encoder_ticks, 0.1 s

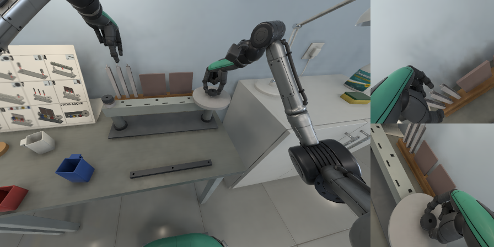R joints 68 31 -21 99 54 -96 -2, 614 -183 159, 0 -1 -100, 83 56 -1, 10, tips 1 30 124, 28 64 125, 7 45 74, -10 41 65, -22 39 59. L joints 106 24 -57 63 53 -86 31, 734 158 247, 0 0 -100, -100 -1 0, 31, tips 15 -15 124, 15 -78 125, 6 -43 74, -10 -40 66, -21 -39 60. Torso joints 125. Base. Head -8 30. Camera 216 -12 415, 67 -12 -73, -13 -99 4
2816,2405,1809,3173,2663,954,2024,10,1,30,124,28,64,125,7,45,74,-10,41,65,-22,39,59,3252,2317,1396,2763,2646,1064,2398,31,15,-15,124,15,-78,125,6,-43,74,-10,-40,66,-21,-39,60,125,0,0,2048,1958,2390

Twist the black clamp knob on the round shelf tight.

2816,2405,1809,3173,2663,954,2025,5,13,33,123,19,60,124,7,45,73,-10,41,65,-21,39,59,3253,2318,1396,2764,2646,1064,2399,31,15,-14,124,16,-78,125,6,-43,74,-10,-40,66,-21,-40,60,125,0,0,2048,1958,2390
